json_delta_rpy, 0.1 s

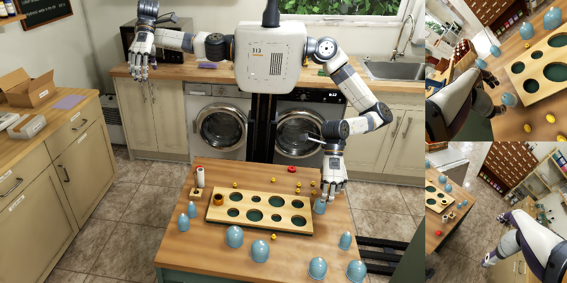R 380 -420 432, 0 0 -100, 100 0 0, 96, tips 15 -12 123, 21 106 124, 4 106 125, -13 107 122, -28 104 102. L 545 232 88, 0 0 -100, -100 -2 0, 51, tips 15 -14 125, 24 -80 126, 6 -80 125, -10 -40 66, -22 -39 60. Base. Camera 1361 3 818, -82 -16 -55, -18 98 -2

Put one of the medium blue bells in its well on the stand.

{"left": {"position": {"x": 0.0, "y": 0.2, "z": -1.0}}}
